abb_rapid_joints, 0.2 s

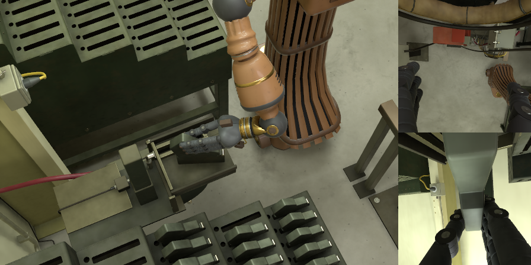R joints -43 135 99 73 -96 57, 424 -677 1301, -35 -89 -28, 93 -37 1, 21, tips 0 -7 154, 23 31 158, 0 31 158, -23 32 158. L joints 21 115 72 -70 108 -108, 359 691 1534, 17 0 -99, 0 -100 0, 126, tips 0 76 145, 23 -74 147, 0 -74 147, -23 -74 147. Torso joints 937. Camera 1061 -843 2698, -41 12 -90, 38 92 -5
T_ROB_R: MoveAbsJ [-43.5,135.3,98.9,73.0,-96.1,56.5], vmax, fine, tool0;
T_ROB_R: g_MoveTo 21.1;
T_ROB_R: Set_thumb [0.0,-7.5,153.7];
T_ROB_R: Set_index [23.0,30.9,157.9];
T_ROB_R: Set_middle [0.0,31.3,157.9];
T_ROB_R: Set_ring [-23.0,31.6,157.9];
T_ROB_L: MoveAbsJ [20.9,114.7,71.7,-69.8,108.1,-107.5], vmax, fine, tool0;
T_ROB_L: g_MoveTo 126.1;
T_ROB_L: Set_thumb [0.0,75.7,144.9];
T_ROB_L: Set_index [23.0,-74.1,146.5];
T_ROB_L: Set_middle [0.0,-74.1,146.5];
T_ROB_L: Set_ring [-23.0,-74.1,146.5];
Set_torso [936.7];

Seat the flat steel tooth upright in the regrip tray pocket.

T_ROB_R: MoveAbsJ [-43.5,134.2,98.1,72.8,-95.1,55.6], vmax, fine, tool0;
T_ROB_R: g_MoveTo 43.6;
T_ROB_R: Set_thumb [0.0,-27.5,155.7];
T_ROB_R: Set_index [23.0,50.9,154.9];
T_ROB_R: Set_middle [0.0,52.3,154.9];
T_ROB_R: Set_ring [-23.0,52.6,154.9];
T_ROB_L: MoveAbsJ [21.0,115.1,72.3,-69.5,108.0,-107.0], vmax, fine, tool0;
